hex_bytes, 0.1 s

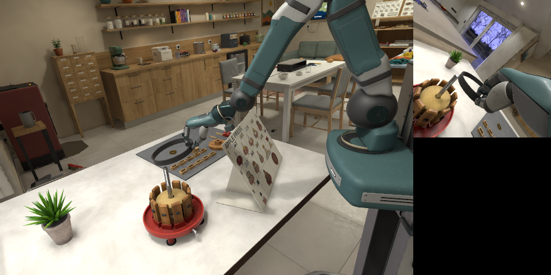R -85 374 752, -33 94 9, -91 -34 23, 0, tips 14 42 123, 23 54 125, 4 54 125. Base. Camera 656, -4 42 91, 100 9 0

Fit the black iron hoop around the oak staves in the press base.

8DF7EC8197F7824796FFF800800800800800800800800800800800800
